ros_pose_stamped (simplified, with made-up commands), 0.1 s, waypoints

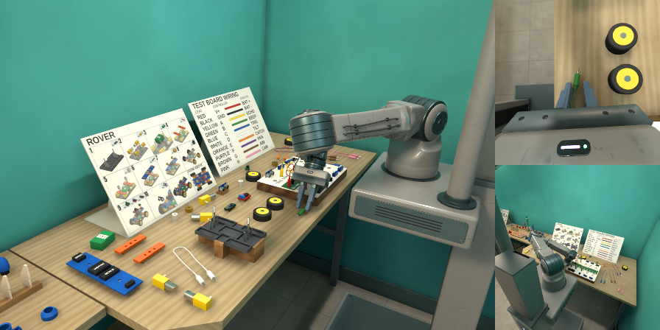R 335 130 24, -2 53 -85, 100 3 0, 21. Base. Camera -73 1168 609, 47 -80 -38, -85 -52 2
pose: {position: {x: 0.3349, y: 0.1298, z: 0.0238}, orientation: {x: -0.669, y: -0.691, z: -0.189, w: 0.199}}
gripper: {position: 0.0215}
base: {forward: 0.0000, left: 0.0000, turn_left: 0.000}

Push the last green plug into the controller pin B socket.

pose: {position: {x: 0.3349, y: 0.1298, z: 0.0158}, orientation: {x: -0.670, y: -0.692, z: -0.184, w: 0.197}}
base: {forward: 0.0000, left: 0.0001, turn_left: 0.000}
